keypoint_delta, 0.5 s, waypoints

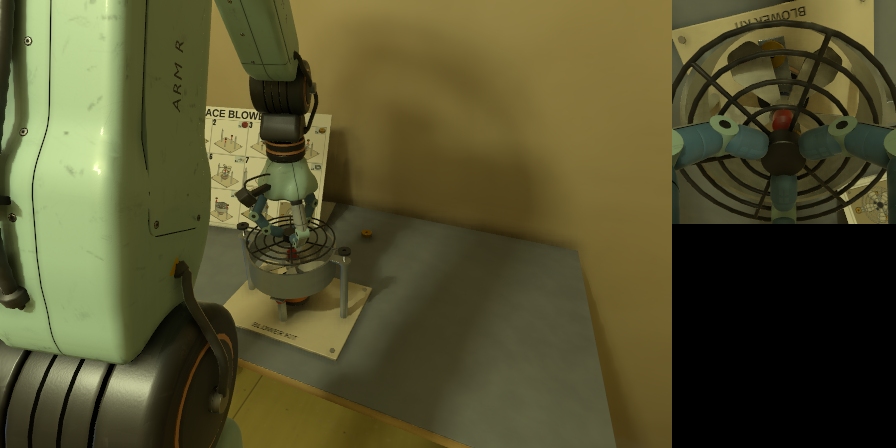R -79 370 550, -1 100 -1, -43 0 90, 22, tips 0 -20 131, 17 9 131, -16 9 130. Base. Camera 526, 0 53 85, 100 0 0

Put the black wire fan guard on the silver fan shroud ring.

R500507500494500513506500487t500505497i491495495m508495495 B500500500
